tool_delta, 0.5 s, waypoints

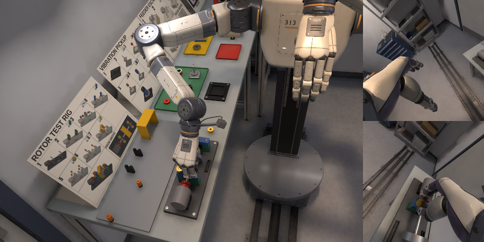R -95 853 558, 1 100 -1, -35 0 -94, 15, tips 14 30 124, 25 61 126, 7 60 125, -10 42 57, -22 41 51. L 199 462 524, 0 100 0, 30 0 95, 96, tips 15 12 123, 21 -106 124, 4 -106 125, -13 -107 122, -28 -104 102. Base. Camera 948, -12 73 68, 99 16 0

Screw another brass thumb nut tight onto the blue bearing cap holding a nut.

R502499500500500635486t506521493i497487496m499489495r500501499l500501499 L499500500 B501500500
